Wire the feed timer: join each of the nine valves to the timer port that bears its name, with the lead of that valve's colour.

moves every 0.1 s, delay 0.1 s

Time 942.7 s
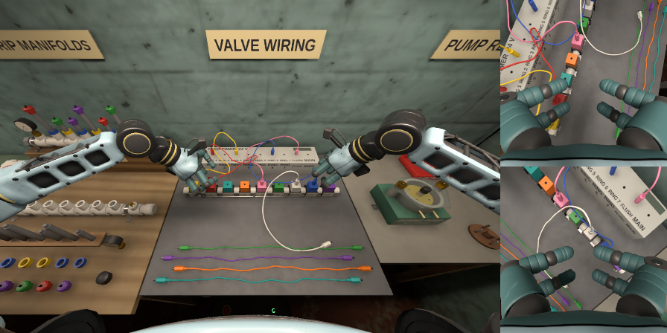C549 R551597325463589528562501578023t519481609i519520610m481519609r481481609e622561253 L471599322557581515526500403037t519527611i519473611m481473611r481527611e381559264 E500549

R502504503503487503500
hold
R500501500501496501500
hold
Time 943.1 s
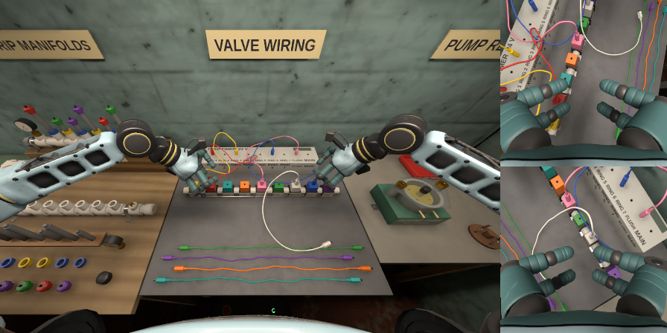C549 R551598326457587525551500586023t519481609i519520610m481519609r481481609e622561253 L471599322557581515526500403037t519527611i519473611m481473611r481527611e381559264 E500549

R500499499
hold
hold
B500496500
B498486500
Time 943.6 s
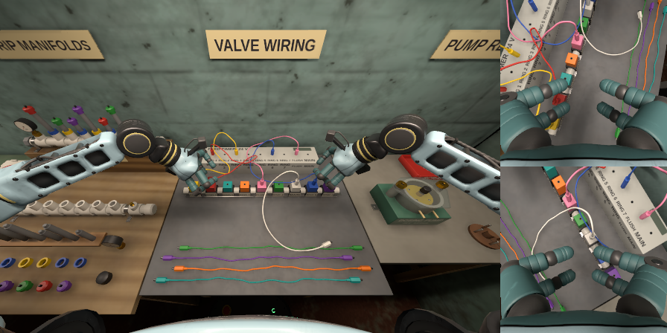C549 R551598326456586525550500587023t519481609i519520610m481519609r481481609e623561253 L471599322557581515526500403037t519527611i519473611m481473611r481527611e382559264 E500549

R501500499 B497472499
B495459499
B494450499
B493446499
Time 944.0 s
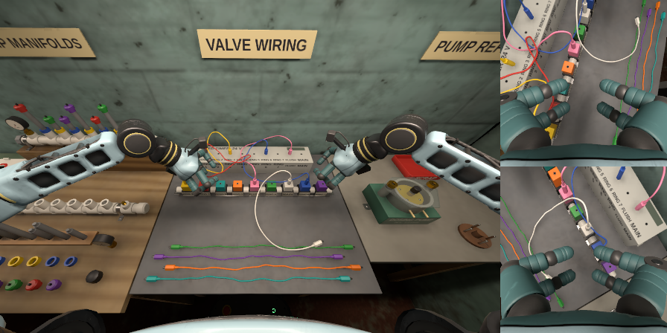C549 R552598326457587525550500587023t519481609i519520610m481519609r481481609e627561252 L472599322557581515526500403037t519527611i519473611m481473611r481527611e386559264 E500549

B494447499
B495452499
B496462499
B497475500
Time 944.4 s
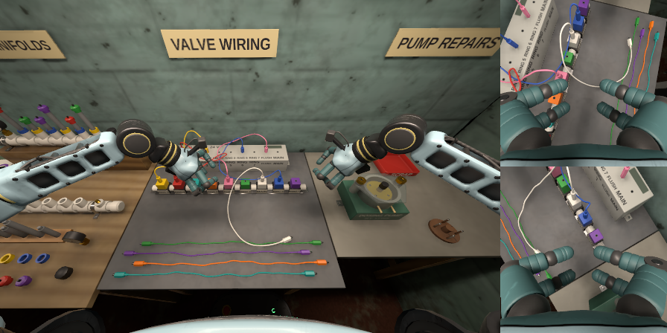C549 R551598326456586525550500587023t519481609i519520610m481519609r481481609e623561253 L470599322556581515526500404037t519527611i519473611m481473611r481527611e382559264 E500549

B498489500
hold
hold
hold
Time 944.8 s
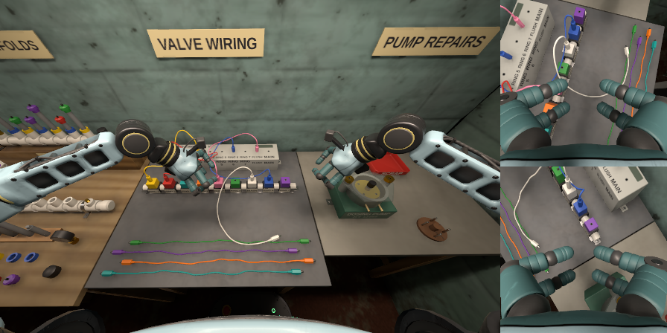C549 R550598326456586525550500587023t519481609i519520610m481519609r481481609e621561253 L470599322557581515526500404037t519527611i519473611m481473611r481527611e381559264 E500549

hold
hold
hold
hold
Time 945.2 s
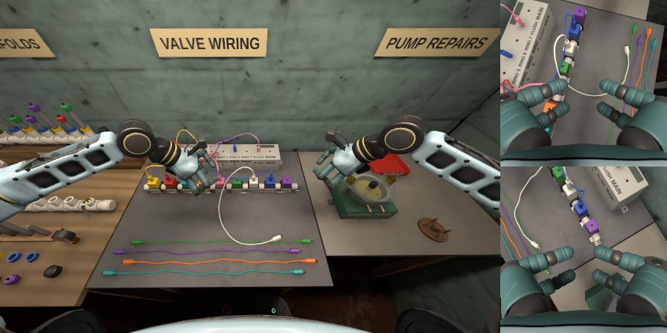C549 R551598326456586525550500587023t519481609i519520610m481519609r481481609e622561253 L471599322557581515526500403037t519527611i519473611m481473611r481527611e381559264 E500549

hold
R495504494499500499500t500502499i500497498m500498499r500502499
R490509488499500497500t500506497i500491495m500492496r500508496
R481518478498499495500t500503499i500496498m500496498r500504498
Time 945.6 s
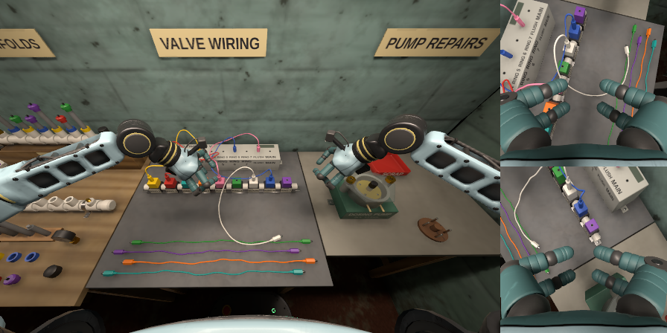C549 R551599325457587525550500587020t519482609i519518609m481518609r481482609e622561253 L471599322557581515526500403037t519527611i519473611m481473611r481527611e381559264 E500549

R472525470496499493500t500506497i500491495m500490495r500509495
R465531463495499492500t500499501i500502502m500502502r500498502
R461535459495499491500t500498502i500503503
R459537457495498490500
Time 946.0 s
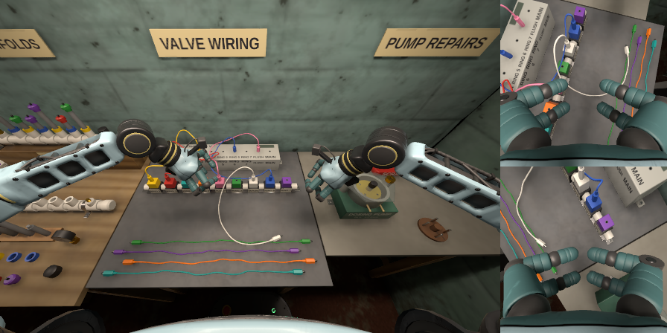C549 R542607316464591521549500587010t519486607i519513606m481512606r481487606e620566257 L471599322557581515526500403037t519527611i519473611m481473611r481527611e381559264 E500549

R459537456495498490500
R459537457494498490500r500499501
R460538457494498490500
R462537460494498490500
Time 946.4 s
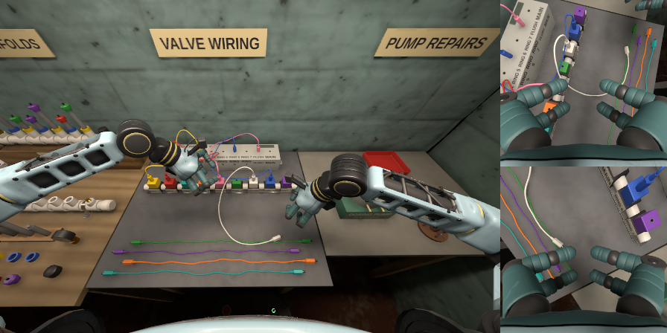C549 R529620302474595514547500588016t519484609i519516609m481516609r481484609e612576265 L471599322557581515526500404037t519527611i519473611m481473611r481527611e381559264 E500549

R466535464495499490500
R473529471496499492500
R481522479497499494500
R489513487
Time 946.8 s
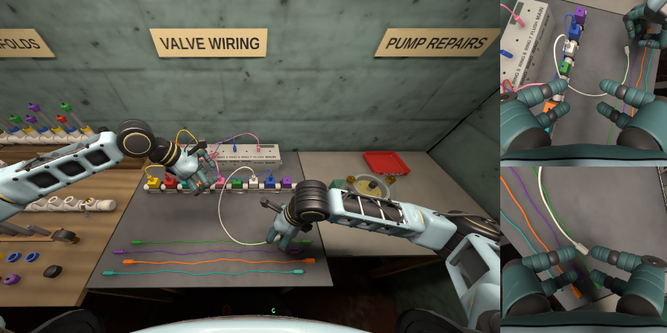C549 R519631292484598509546500589017t519484609i519516609m481516609r481484609e601585271 L471599322557581515526500404037t519527611i519473611m481473611r481527611e381559264 E500549

hold
hold
hold
R500500499500500500500
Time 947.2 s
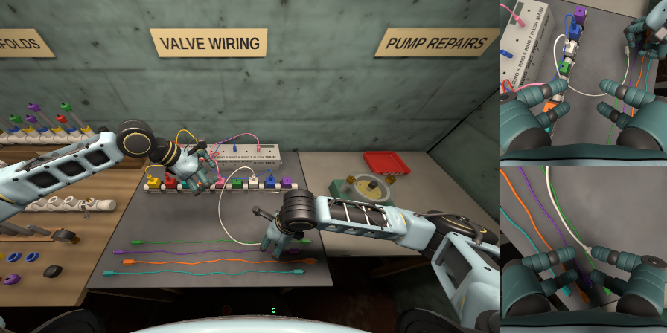C549 R517634289486599507546500589017t519484609i519516609m481516609r481484609e600586272 L471599322557581515526500403037t519527611i519473611m481473611r481527611e381559264 E500549

hold
R501498500500499499500
R503496500500496498500e501494505
R506492502500491497500
R509488503500486495500
R511483505500482493500
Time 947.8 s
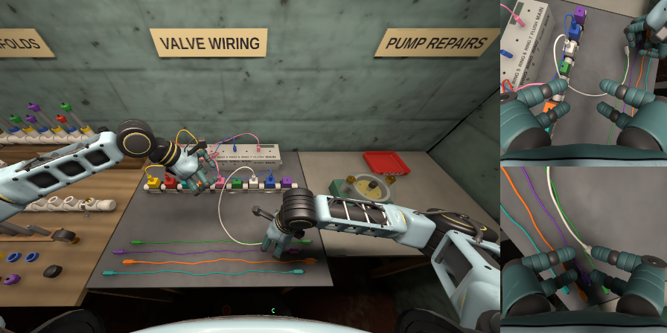C549 R518632290488599507540499591017t519484609i519516609m481516609r481484609e600584274 L471599322557581515526500403037t519527611i519473611m481473611r481527611e381559264 E500549

R512481505500479491500
R513479506499478491500
R513479506499477490500
R514479506499477490500
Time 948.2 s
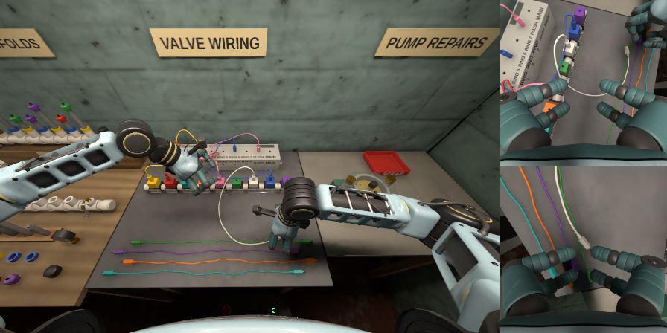C549 R522626292496600504518496598017t519484609i519516609m481516609r481484609e599579277 L471599322557581515526500403037t519527611i519473611m481473611r481527611e381559264 E500549

R514479506500476490500
R514479506500476490500e498479512
R514479506499476490500e499473513
R514479506499477491500e499469512
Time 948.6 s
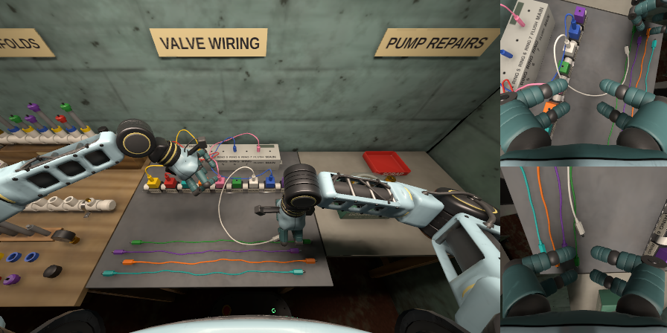C549 R526619294505600504491496600017t519484609i519516609m481516609r481484609e598573281 L471599322557581515526500403037t519527611i519473611m481473611r481527611e381559264 E500549

R513480506499478491500e499469511
R511482505500481492500e499472509
R509486503500485494500e500477506
R507491502500490496500e501484503
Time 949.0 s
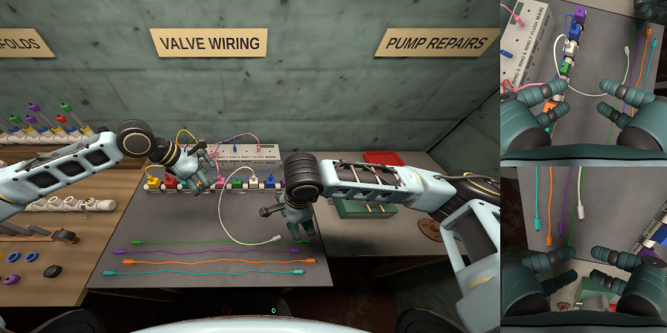C549 R530613296514599506468499595017t519484609i519516609m481516609r481484609e599564284 L471599322557581515526500403037t519527611i519473611m481473611r481527611e381559264 E500549

hold
hold
R501499499
hold
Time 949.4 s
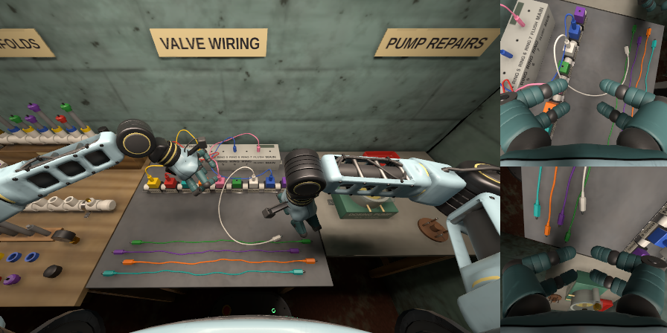C549 R532612297516599507461500592017t519484609i519516609m481516609r481484609e599562284 L471599322557581515526500403037t519527611i519473611m481473611r481527611e381559264 E500549

hold
R500502499500497500500
R499505498500494500500
R498509497500489500500
R497513496500484500500
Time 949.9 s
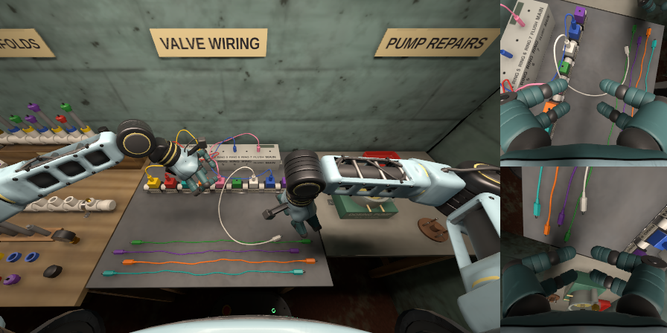C549 R532613296515599508456500590017t519484609i519516609m481516609r481484609e599562284 L471599322557581515526500403037t519527611i519473611m481473611r481527611e381559264 E500549

R497517496500480500500
R497519495500478500500
R496520495499476500500
R496520495499476500500
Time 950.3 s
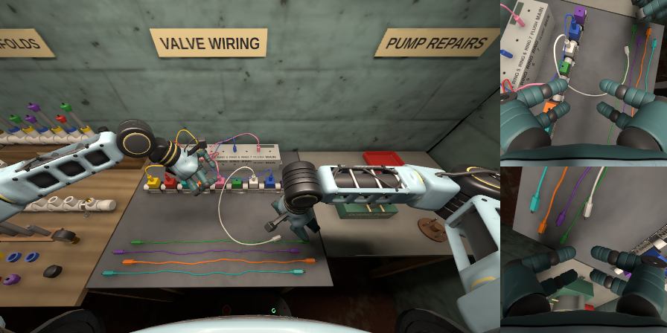C549 R530619295514599511437500577017t519484609i519516609m481516609r481484609e599564283 L471599322557581515526500403037t519527611i519473611m481473611r481527611e381559264 E500549

R496521495499476501500
R496520495500476501500
R496520495500476501500
R496520495500476501500
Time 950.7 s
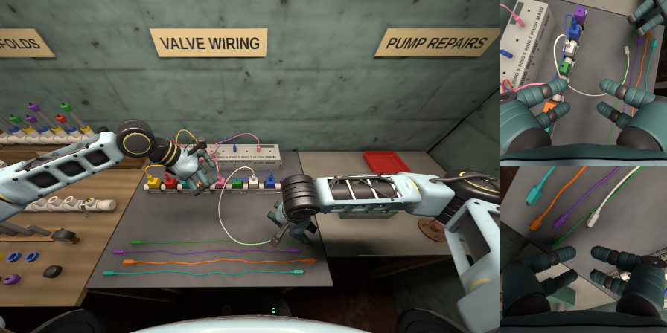C549 R529626294510599513418501558017t519484609i519516609m481516609r481484609e599567282 L471599322557581515526500403037t519527611i519473611m481473611r481527611e381559264 E500549

R497520495500477500500
R497518496500478500500
R497515496500482500500e501500500
R498511497500487501500
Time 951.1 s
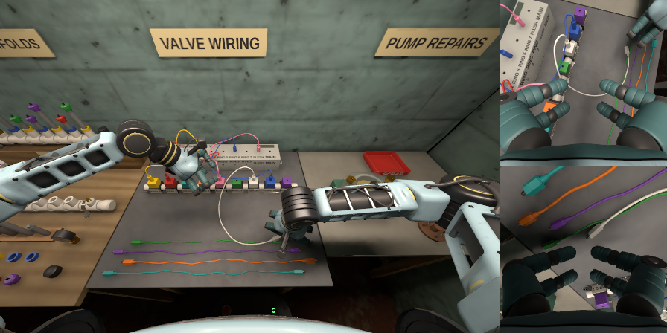C549 R527632293506599515407501536017t519484609i519516609m481516609r481484609e600568282 L471599322557581515526500403037t519527611i519473611m481473611r481527611e381559264 E500549

hold
hold
R500500499500499500500
R500500499
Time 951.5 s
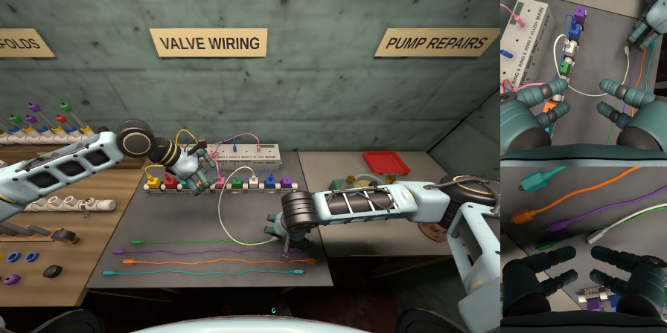C549 R527633293505599515405500530017t519484609i519516609m481516609r481484609e600568282 L471599322557581515526500403037t519527611i519473611m481473611r481527611e381559264 E500549

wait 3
R501497499500502500500
R502494500500506500500
R503490501500511500500
R504486502500516500500
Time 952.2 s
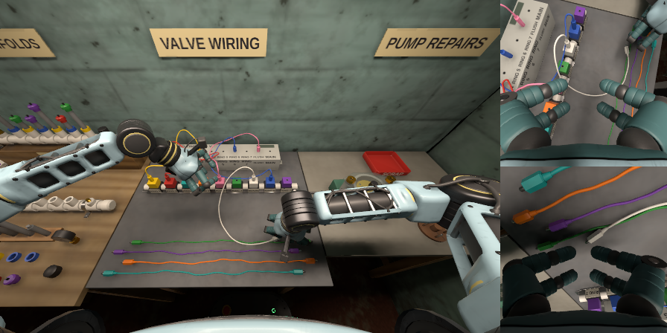C549 R527632293506599515406500533017t519484609i519516609m481516609r481484609e600567282 L471599322557581515526500403037t519527611i519473611m481473611r481527611e381559264 E500549

R504482502500520500500
R505480502501522499500
R505479502501523499500
R505479502501524499500
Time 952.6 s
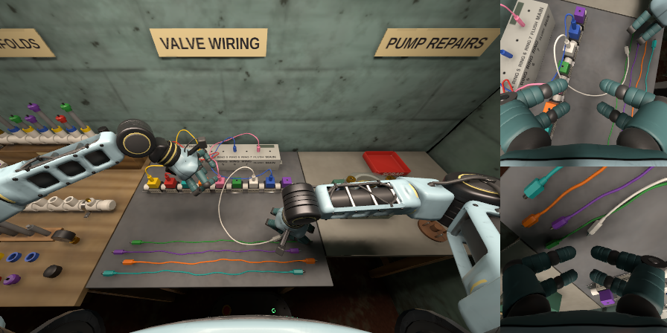C549 R529627294509599513415500553017t519484609i519516609m481516609r481484609e600566282 L471599322557581515526500403037t519527611i519473611m481473611r481527611e381559264 E500549

R505479502500524500500
R505479503500525500500
R505479503500525500500
R505479503501524499500
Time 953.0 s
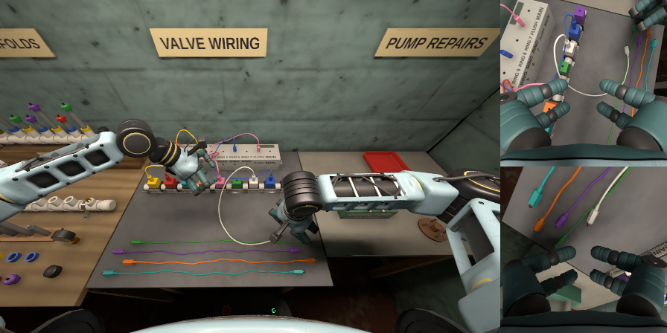C549 R530620295512599511433500574017t519484609i519516609m481516609r481484609e600565283 L471599322557581515526500403037t519527611i519473611m481473611r481527611e381559264 E500549

R505480502501523499500
R505481502501521499500
R504485501500517500500
R503488501500513500500
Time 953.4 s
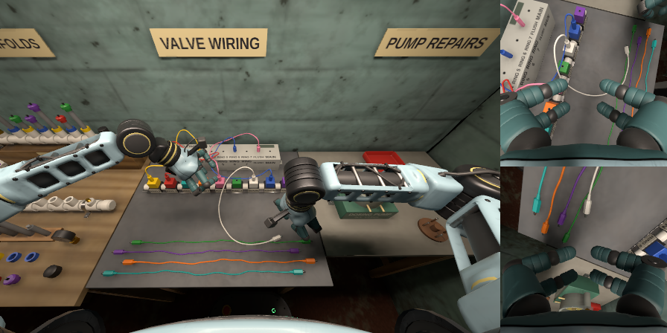C549 R532614296515598508453500588017t519484609i519516609m481516609r481484609e599563283 L471599322557581515526500403037t519527611i519473611m481473611r481527611e381559264 E500549

hold
hold
hold
hold
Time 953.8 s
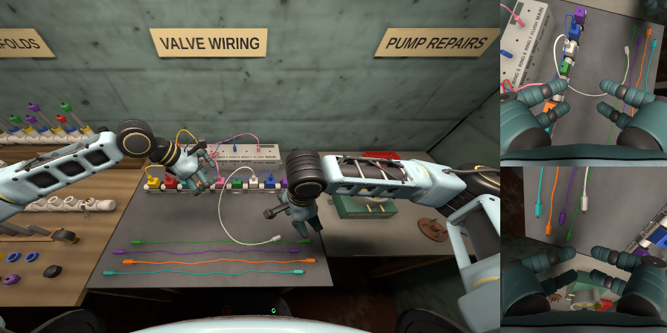C549 R532612296516599507461500592017t519484609i519516609m481516609r481484609e599563284 L471599322557581515526500403037t519527611i519473611m481473611r481527611e381559264 E500549

R500502499500498500500
R499505498500495500500e501499500
R498509497500490500500
R497513497500485500500
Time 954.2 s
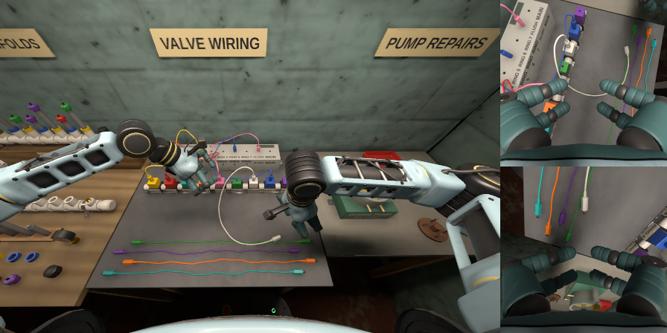C549 R532613296516598507457500590017t519484609i519516609m481516609r481484609e599563284 L471599322557581515526500403037t519527611i519473611m481473611r481527611e381559264 E500549

R496517496500481500500
R496519496500479501500
R496520496500478501500
R496521496500477501500
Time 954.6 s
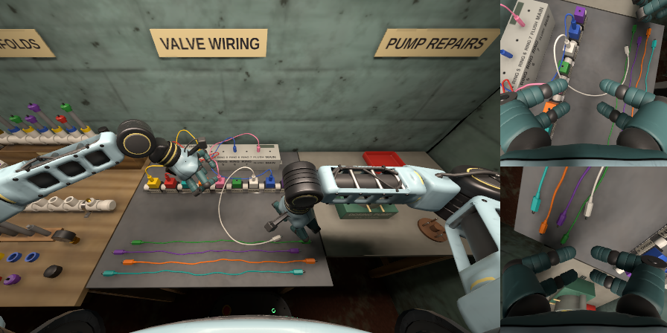C549 R531619295514599510438500579017t519484609i519516609m481516609r481484609e599565283 L471599322557581515526500403037t519527611i519473611m481473611r481527611e381559264 E500549

R495521496500477500500
R495521495500477500500
R495521495500477500500
R495520496500477501500
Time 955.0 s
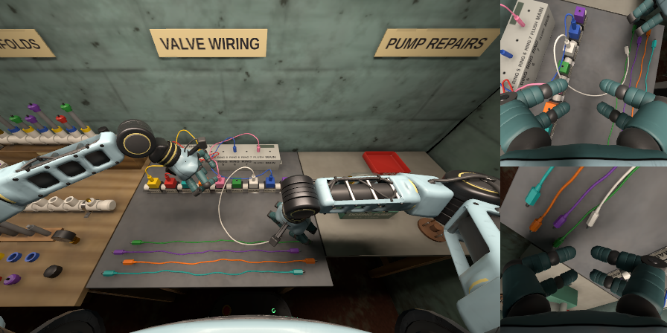C549 R529626294511599513420501560017t519484609i519516609m481516609r481484609e599567283 L471599322557581515526500403037t519527611i519473611m481473611r481527611e381559264 E500549

R495519496500478501500
R496518496499480501500
R497515497500484501500
R498511497500488500500
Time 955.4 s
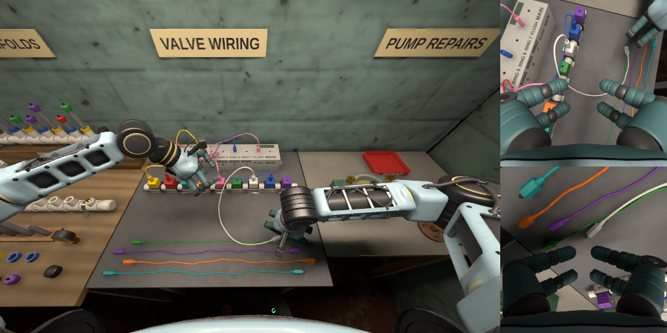C549 R527632293507599514409500541017t519484609i519516609m481516609r481484609e599569282 L471599322557581515526500403037t519527611i519473611m481473611r481527611e381559264 E500549

hold
R499502498500496500500
R500501499
hold
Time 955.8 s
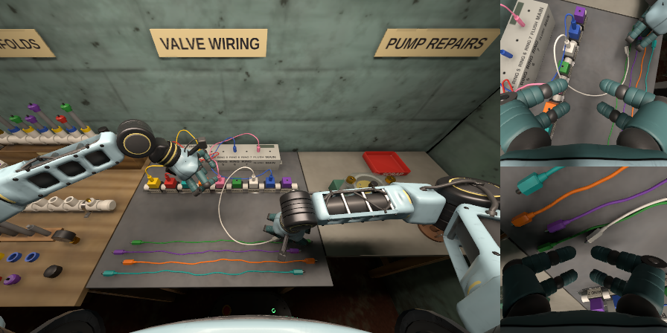C549 R527634293506599515406500535017t519484609i519516609m481516609r481484609e599569282 L471599322557581515526500403037t519527611i519473611m481473611r481527611e381559264 E500549

hold
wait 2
R501497499500503500500e500496502
R501494500499506501500
R502490501499511501500
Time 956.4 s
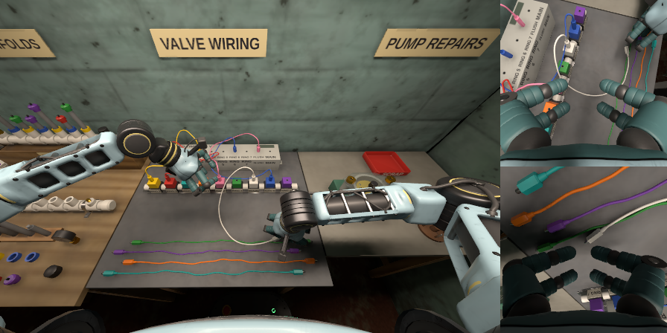C549 R527633293506599515407500536017t519484609i519516609m481516609r481484609e599568282 L471599322557581515526500403037t519527611i519473611m481473611r481527611e381559264 E500549

R503487501499516502500
R504484501498520502500
R505481502498522502500
R506480502498524502500
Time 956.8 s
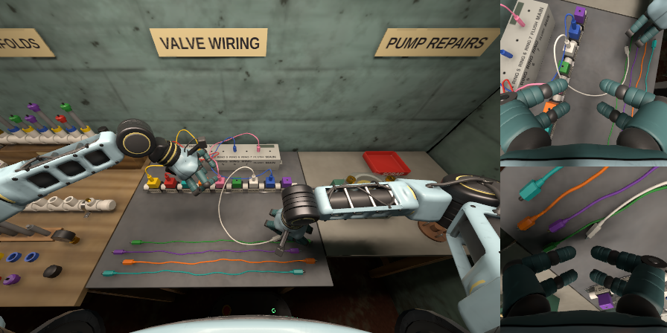C549 R528629294506599512414499552017t519484609i519516609m481516609r481484609e600567281 L471599322557581515526500403037t519527611i519473611m481473611r481527611e381559264 E500549

R506480503498524502500
R505480502498524502500
R505480502498524502500
R505480502498524502500
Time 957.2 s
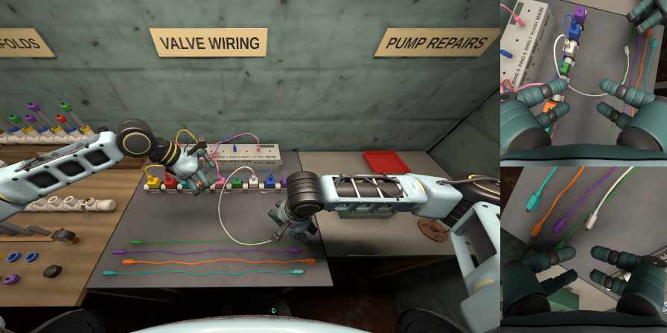C549 R529623294506599508431499572017t519484609i519516609m481516609r481484609e602566281 L471599322557581515526500403037t519527611i519473611m481473611r481527611e381559264 E500549

R505481502498524502500
R505482502498523501500
R505483502498521501500
R504486501498517501500
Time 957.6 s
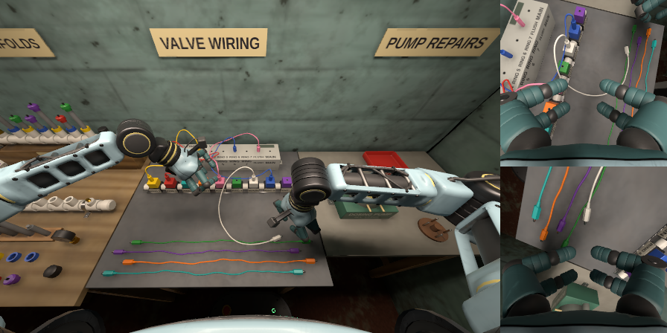C549 R531617295506600504453499588017t519484609i519516609m481516609r481484609e603564280 L471599322557581515526500403037t519527611i519473611m481473611r481527611e381559264 E500549

R503489501499513501500
R502493500
hold
R501498499500502500500
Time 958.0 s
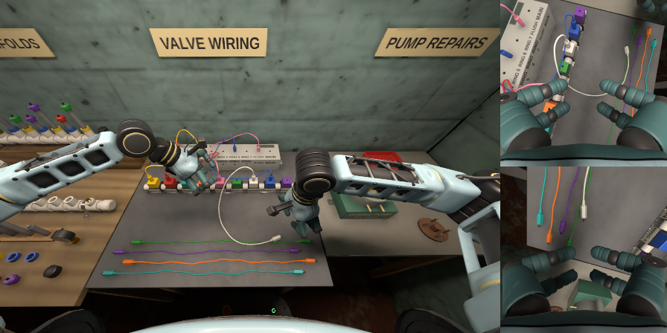C549 R532613296505600502465500594017t519484609i519516609m481516609r481484609e604563280 L471599322557581515526500403037t519527611i519473611m481473611r481527611e381559264 E500549

R500499499
R500500499
hold
R499501499500501501500
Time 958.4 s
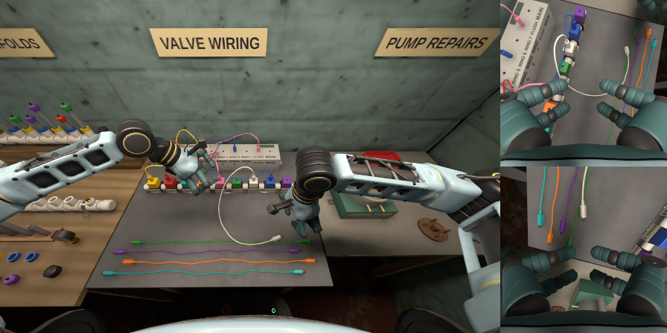C549 R532613296505600502466500594017t519484609i519516609m481516609r481484609e604563280 L471599322557581515526500403037t519527611i519473611m481473611r481527611e381559264 E500549

R498502498500504501500e499498501
R495505497500508502500
R492508495500513503500
R490511494501517505500
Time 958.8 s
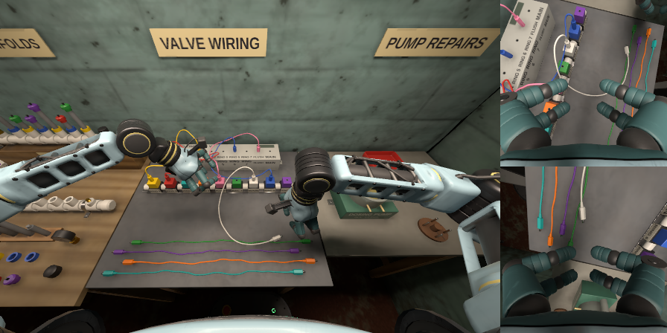C549 R530615295504600501474500596017t519484609i519516609m481516609r481484609e603564280 L471599322557581515526500403037t519527611i519473611m481473611r481527611e381559264 E500549

R488512493501520506500
R487514492501522506500
R486514492500523506500
R486515491500523506500
